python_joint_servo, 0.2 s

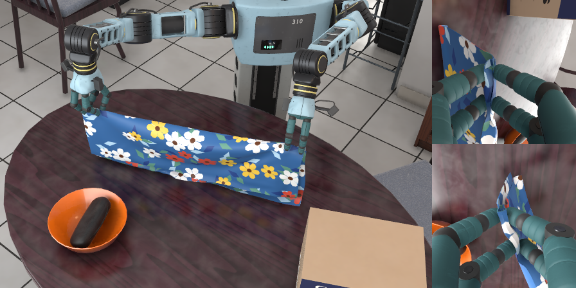R joints 122 66 -95 46 -98 112 22, 447 -616 953, 6 -2 -100, -70 71 -6, 0, tips 18 -9 130, 19 7 131, -19 22 129, -19 7 127. L joints 121 -12 -121 40 -59 58 30, 658 -100 958, 57 -23 -79, 75 -26 61, 0, tips 18 -4 128, 19 -20 129, -19 -22 129, -19 -7 126. Torso joints 488. Camera 1665 -465 1981, -71 11 -69, 14 99 2
right.servo_j([2.129, 1.153, -1.664, 0.796, -1.711, 1.952, 0.386])
right.gripper.move(0.000)
right.move_thumb(0.018, -0.009, 0.130)
right.move_index(0.019, 0.007, 0.131)
right.move_middle(-0.019, 0.022, 0.129)
right.move_ring(-0.019, 0.007, 0.127)
left.servo_j([2.114, -0.218, -2.104, 0.697, -1.037, 1.010, 0.518])
left.gripper.move(0.000)
left.move_thumb(0.018, -0.004, 0.128)
left.move_index(0.019, -0.020, 0.129)
left.move_middle(-0.019, -0.022, 0.129)
left.move_ring(-0.019, -0.007, 0.126)
torso.move(0.488)

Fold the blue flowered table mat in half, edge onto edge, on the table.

right.move_thumb(0.019, 0.022, 0.109)
right.move_index(0.019, -0.036, 0.093)
right.move_middle(-0.019, -0.018, 0.106)
right.move_ring(-0.019, 0.039, 0.094)
left.servo_j([2.114, -0.217, -2.104, 0.698, -1.037, 1.009, 0.518])
left.move_thumb(0.018, -0.029, 0.108)
left.move_index(0.019, 0.020, 0.104)
left.move_middle(-0.019, 0.019, 0.105)
left.move_ring(-0.019, -0.038, 0.096)
